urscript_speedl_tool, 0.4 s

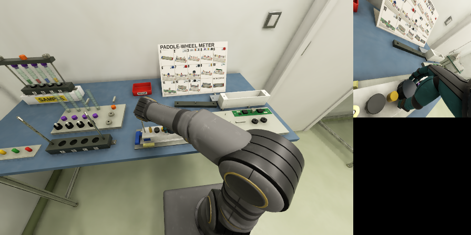R -23 465 374, 0 100 0, 73 0 68, 50, tips 13 7 105, 20 70 105, 5 70 105. Base. Head -7 47. Camera 530, 0 73 68, 100 0 0

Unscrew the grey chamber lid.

speedl(in_tool([0.000, 0.001, 0.000, 0.00, 0.00, -0.28]), a=5)
rq_move(130)
set_thumb([0.000, 0.009, -0.001])
set_index([0.000, -0.013, 0.000])
set_middle([0.000, -0.013, 0.000])
set_base([0.000, 0.000, 0.000])
set_head([0.00, 0.00])
